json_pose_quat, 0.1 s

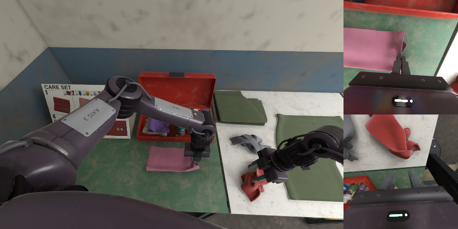R 407 -238 133, -7 24 -97, -96 -26 0, 44. L 436 2 41, 0 1 -100, 26 -97 -1, 3. Base. Head 17 52. Camera 129 20 758, 59 18 -79, 30 -96 0
{"right": {"position": [0.407, -0.238, 0.133], "rotation": [0.077, -0.788, 0.602, 0.103], "gripper": 0.044}, "left": {"position": [0.436, 0.002, 0.041], "rotation": [0.007, -0.992, -0.129, -0.002], "gripper": 0.003}, "base": [0.000, 0.000, 0.000], "head": [0.300, 0.902]}

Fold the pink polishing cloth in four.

{"left": {"position": [0.434, 0.010, 0.055], "rotation": [0.004, -0.992, -0.129, -0.002], "gripper": 0.004}, "head": [0.301, 0.902]}
